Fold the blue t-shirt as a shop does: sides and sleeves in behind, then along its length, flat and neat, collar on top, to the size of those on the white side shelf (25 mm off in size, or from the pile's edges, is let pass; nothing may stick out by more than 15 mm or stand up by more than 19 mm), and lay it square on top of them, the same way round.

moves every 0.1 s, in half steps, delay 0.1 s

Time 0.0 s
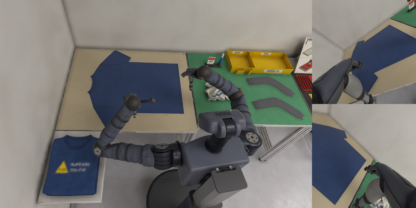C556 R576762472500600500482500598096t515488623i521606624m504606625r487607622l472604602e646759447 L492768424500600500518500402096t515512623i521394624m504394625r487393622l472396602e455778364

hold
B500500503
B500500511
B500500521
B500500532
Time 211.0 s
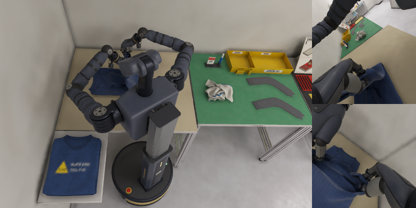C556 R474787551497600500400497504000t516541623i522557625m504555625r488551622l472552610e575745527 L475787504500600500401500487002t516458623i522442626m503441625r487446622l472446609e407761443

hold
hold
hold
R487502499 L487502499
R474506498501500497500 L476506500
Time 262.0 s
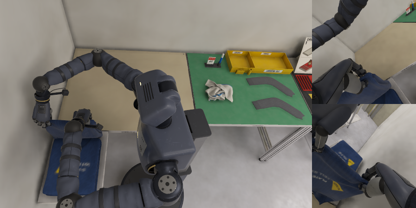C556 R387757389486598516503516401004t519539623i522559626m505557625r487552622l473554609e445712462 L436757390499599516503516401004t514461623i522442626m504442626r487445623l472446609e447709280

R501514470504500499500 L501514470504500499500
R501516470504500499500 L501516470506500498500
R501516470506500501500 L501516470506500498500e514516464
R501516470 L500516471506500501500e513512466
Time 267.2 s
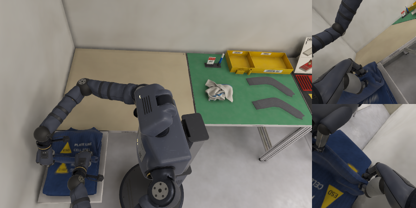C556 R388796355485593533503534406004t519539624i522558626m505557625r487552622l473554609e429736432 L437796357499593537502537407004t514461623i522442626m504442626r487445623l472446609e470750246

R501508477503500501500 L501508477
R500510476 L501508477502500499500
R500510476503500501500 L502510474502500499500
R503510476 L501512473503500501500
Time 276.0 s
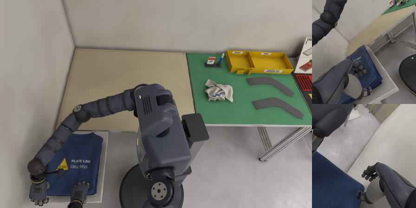C556 R389807314490598518502518402042t515518624i521575626m504575625r488576621l472578610e429747397 L437807316500598518502518402042t515482624i521425625m504425625r487424622l472422609e489747229

R504458509498504501500 L503458508499502498500
R506456515498502501500e491474533 L505458507499504498500
R507456524498502501500e491474540 L505460507497504499500
R507458539498504501500 L506460505497504499500
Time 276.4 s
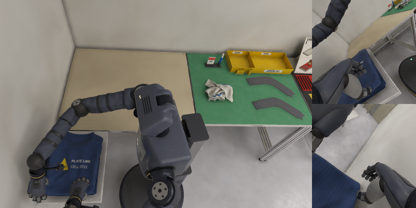C556 R389798317489598517499517401042t515518624i521575626m504575625r488576621l472578610e427742403 L438798317500599517500517401042t515482624i521425625m504425625r487424622l472422609e488744228

R508460550498504501500 L506462505e495478496
R510462564498502501500 L506464505500502500500e495478496
R511464572498502501500 L508468504498504501500
R510466578498502501500 L509472506
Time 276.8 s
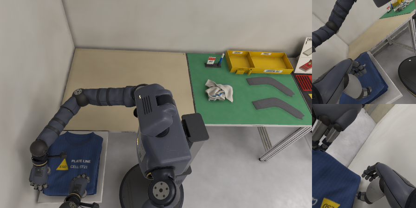C556 R391789329488598515497515401042t515518624i521575626m504575625r488576621l472578610e426739416 L439790318500599516497516401042t515482624i521425625m504425625r487424622l472422609e487739228

R510468581498502501500 L508474504497502499500
R511474580500504500500 L507478503499504498500
R511478575 L507480503
R508482565500502500500 L506484501500502500500
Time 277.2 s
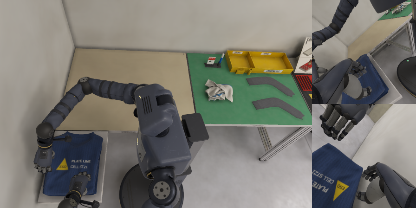C556 R394782347487598515494514401042t515518624i521575626m504575625r488576621l472578610e430736434 L441784319501599515495515401042t515482624i521425625m504425625r487424622l472422609e486737227

R506486551e520484550 L504488499
R505492535e512490528 L503494501
R502494520500500500500e509498516 L503496501
R500498510e504496509
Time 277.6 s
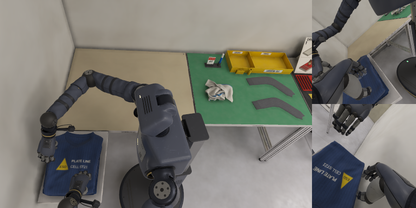C556 R395780357487598514494514401042t515518624i521575626m504575625r488576621l472578610e434734445 L442782319501599515494515401042t515482624i521425625m504425625r487424622l472422609e486735227

Re501494504 L500500500
hold
hold
R500500510 L502502511
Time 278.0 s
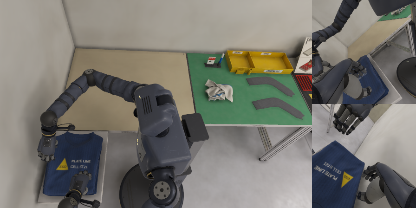C556 R395780358487598514494514401042t515518624i521575626m504575625r488576621l472578610e434734446 L442782319501599515494515401042t515482624i521425625m504425625r487424622l472422609e486735227

R497502524499498498500 L505506518
R496504532 L507508524500498500500
R495504535497498499500 L507508527500496500500
R495504538496498498500 L507510532500496500500
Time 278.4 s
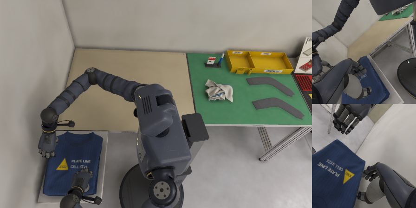C556 R394780363487598513495513401042t515518624i521575626m504575625r488576621l472578610e436734449 L443783323501599515495515401042t515482624i521425625m504425625r487424622l472422609e485736228

R494506541496498498500 L508512533500496500500
R494508543496498498500 L509512535500496500500
R493510546496498498500 L509512538500496500500
R494510548496498498500 L508512540501496502500e480502514
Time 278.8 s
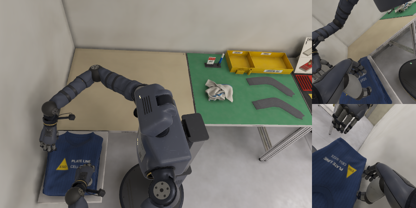C556 R393782372489599510497510401042t515518624i521575626m504575625r488576621l472578610e440735455 L445786331501599514499514401042t515482624i521425625m504425625r487424622l472422609e481738231

R494512548496498498500 L510512539501496502500
R492512549496498498500 L510512539502496499500
R492512549496498498500 L510514542502496499500
R492514549496498498500 L510514542501496502500
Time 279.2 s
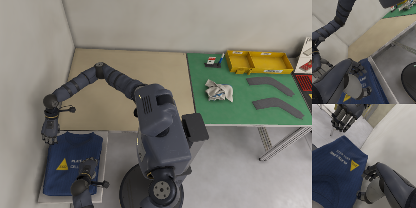C556 R391784383490599507498506400042t515518624i521575626m504575625r488576621l472578610e446736461 L447789340500599515502515401042t515482624i521425625m504425625r487424622l472422609e476739235

R492514549496498498500 L510512542501496502500
R494516548496498498500 L511512541500494500500
R494518548496498498500 L510512539
R495520545496498498500 L510512539503496501500
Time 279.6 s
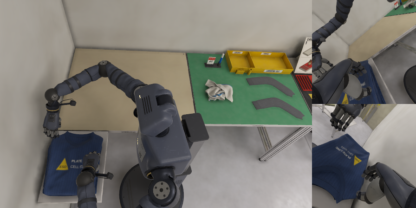C556 R390788394492600503500503400042t515518624i521575626m504575625r488576621l472578610e450736466 L449792349499599515505515401042t515482624i521425625m504425625r487424622l472422609e471742241

R495520542496498498500 L509512538503496501500
R494522541496498498500 L509512535500496500500
R495520538496498498500 L508512533500496500500
R496518532496498498500e507496507 L507510532501496502500
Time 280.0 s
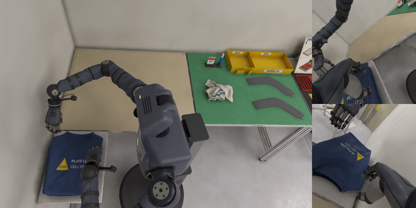C556 R388792403493600499502500400042t515518624i521575626m504575625r488576621l472578610e454738469 L451795357499599516508516402042t515482624i521425625m504425625r487424622l472422609e467746247

R496518529e506498505 L507508527
R497516527497500499500e505504504 L506508523500498500500
R498514521 L505506521500498500500e491508516
R499508513499500498500 L504502512e494502509
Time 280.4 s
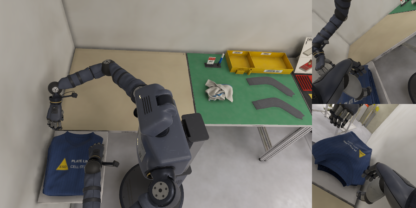C556 R388796409494600497502497400042t515518624i521575626m504575625r488576621l472578610e455738470 L452797363498599516510516402042t515482624i521425625m504425625r487424622l472422609e465750252

Le498500501
hold
hold
R500500500
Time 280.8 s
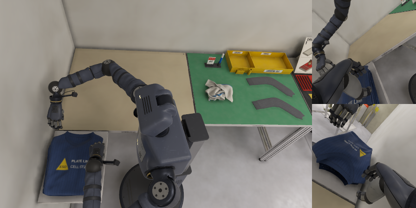C556 R387797410495600496502497400042t515518624i521575626m504575625r488576621l472578610e456738470 L452797364498599516510517402042t515482624i521425625m504425625r487424622l472422609e464750254

Ri500501500
Rt515506500i501510500m500505501r500501500
Rt541528492i502532495m500521503r499513501l499504499
Rt551549477i504553483m500554494r497537497l495517496
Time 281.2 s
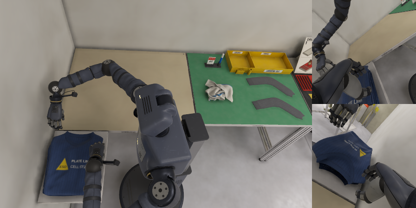C556 R387797410495600497502497400044t524521625i522582626m504579626r488577622l472578610e456738470 L452797364498599516510517402042t515482624i521425625m504425625r487424622l472422609e464750254

Rt536563461i504551476m500559485r496554486l491530489
Rt504560456i503535477m501546480r496550477l490536480 L500500500
Rt487539471i502515487r498530480l493527481
Rt487517488m500510491r499508494l498509492
